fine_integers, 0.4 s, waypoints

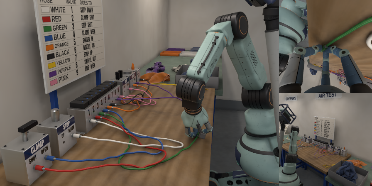R 225 292 17, -8 -53 -84, 99 -15 0, 5, tips 0 -18 144, 5 5 145, -5 4 145. Base. Camera 181 1199 461, 27 -91 -30, -96 -28 -1
22526,29210,1729,20561,17656,-5963,462,0,-1781,14436,486,484,14450,-475,408,14524,0,0,0

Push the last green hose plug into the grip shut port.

22661,21761,1786,19768,18299,-5869,2722,0,620,13140,-2319,-1321,11847,2425,-1397,11722,-15,5,5
